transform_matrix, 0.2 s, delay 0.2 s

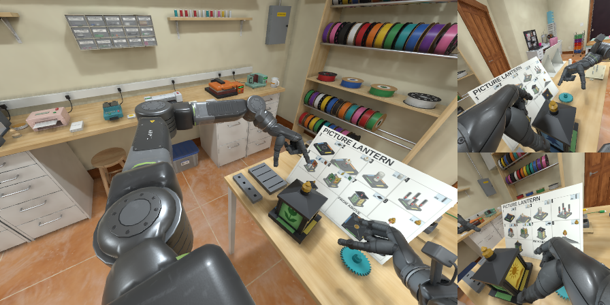R 450 87 1025, -8 82 -57, 100 9 -1, 60, tips 15 -6 125, 15 94 127, 6 44 74, -10 40 66, -21 39 59. L 453 323 1102, -10 -47 -88, -79 57 -22, 62, tips 15 6 124, 15 -99 126, 7 -43 74, -10 -40 66, -21 -39 60. Base. Head 57 38. Camera 39 75 1480, 42 66 -62, 84 -54 0
right matrix: -0.045 0.996 -0.078 0.450 0.570 0.090 0.817 0.087 0.820 -0.008 -0.572 1.025; gripper: 0.060; thumb: 0.015 -0.006 0.125; index: 0.015 0.094 0.127; middle: 0.006 0.044 0.074; ring: -0.010 0.040 0.066; little: -0.021 0.039 0.059
left matrix: -0.603 -0.791 -0.100 0.453 -0.673 0.572 -0.470 0.323 0.429 -0.216 -0.877 1.102; gripper: 0.062; thumb: 0.015 0.006 0.124; index: 0.015 -0.099 0.126; middle: 0.007 -0.043 0.074; ring: -0.010 -0.040 0.066; little: -0.021 -0.039 0.060
base: 0.000 0.000 0.000
head: 0.999 0.662

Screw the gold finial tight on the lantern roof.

right matrix: -0.045 0.996 -0.080 0.450 0.570 0.092 0.816 0.087 0.820 -0.009 -0.572 1.025; index: 0.015 0.099 0.125
left matrix: -0.198 -0.980 0.026 0.452 -0.710 0.125 -0.693 0.370 0.676 -0.156 -0.720 1.106; index: 0.015 -0.100 0.125
base: 0.000 0.000 0.001
head: 0.998 0.663
